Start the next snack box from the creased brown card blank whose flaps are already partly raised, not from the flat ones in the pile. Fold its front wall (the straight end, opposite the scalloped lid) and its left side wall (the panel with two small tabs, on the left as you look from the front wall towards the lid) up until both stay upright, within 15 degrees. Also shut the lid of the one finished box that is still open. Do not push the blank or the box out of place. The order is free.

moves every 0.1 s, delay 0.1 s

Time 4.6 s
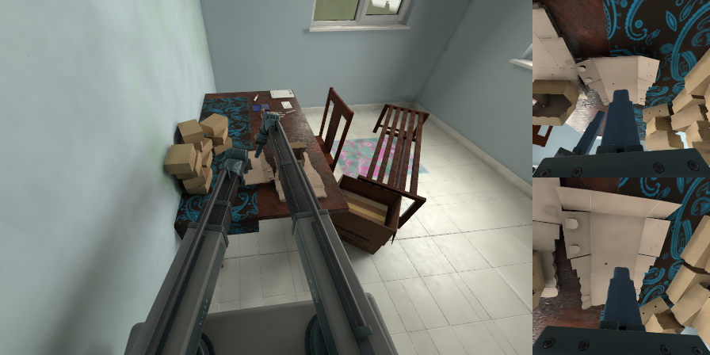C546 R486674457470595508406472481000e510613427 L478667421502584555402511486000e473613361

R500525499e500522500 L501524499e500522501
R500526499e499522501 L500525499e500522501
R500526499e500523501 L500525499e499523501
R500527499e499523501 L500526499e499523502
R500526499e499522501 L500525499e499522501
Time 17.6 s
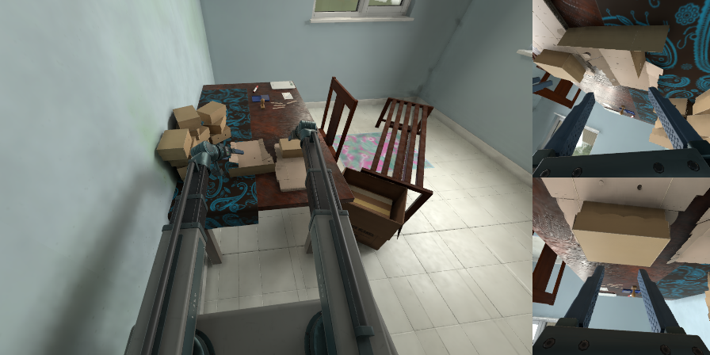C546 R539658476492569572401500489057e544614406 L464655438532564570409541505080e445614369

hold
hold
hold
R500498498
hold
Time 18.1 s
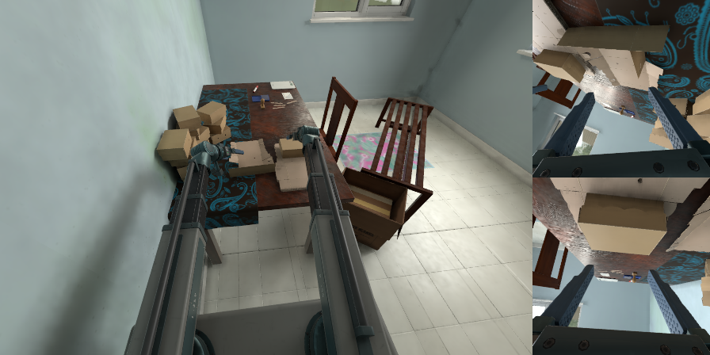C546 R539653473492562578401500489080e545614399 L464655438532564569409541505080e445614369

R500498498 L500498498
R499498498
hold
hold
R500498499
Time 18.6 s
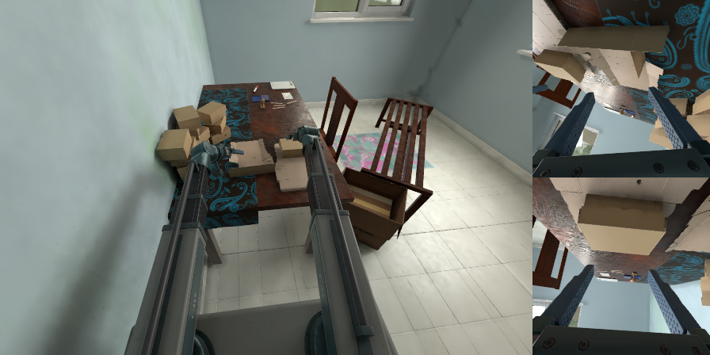C546 R539653472492562578401500489080e544614398 L464654438532564570409541505080e445614369

hold
hold
hold
hold
hold
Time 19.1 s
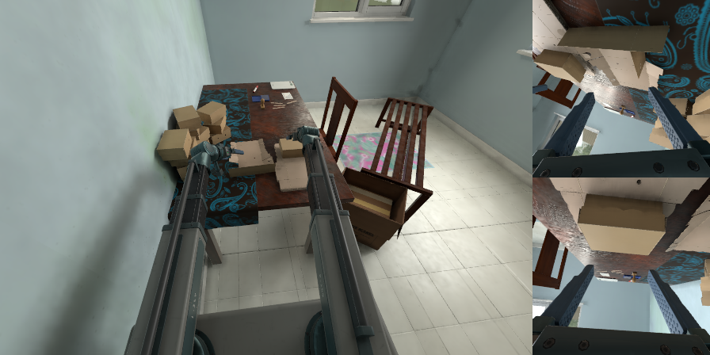C546 R539653472492562578401500489080e544614398 L464654438532564570409541505080e445614369

hold
hold
hold
hold
hold
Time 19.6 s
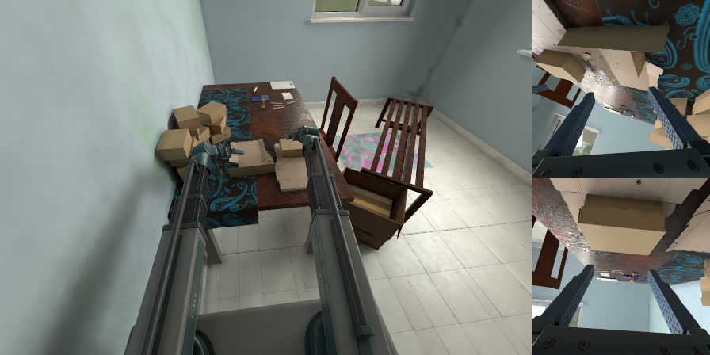C546 R539653472492562578401500489080e544614398 L464654438532564570409541505080e445614369

done
